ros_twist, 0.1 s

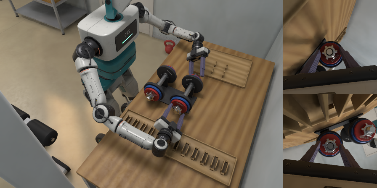R 540 -165 86, -13 97 -22, -87 -1 49, 70. L 535 122 87, 38 -85 -37, 70 0 71, 70. Base. Camera 737 -811 988, -35 55 -76, 86 52 -1

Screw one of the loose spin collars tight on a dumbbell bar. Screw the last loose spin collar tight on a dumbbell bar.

right_twist: {linear: {x: 0.000, y: 0.000, z: 0.001}, angular: {x: -0.05, y: -0.09, z: -0.01}}
right_gripper: {position: 0.070}
left_twist: {linear: {x: -0.003, y: 0.000, z: -0.003}, angular: {x: -0.04, y: 0.04, z: 0.02}}
left_gripper: {position: 0.070}
cmd_vel: {linear: {x: 0.000, y: 0.000}, angular: {z: 0.00}}
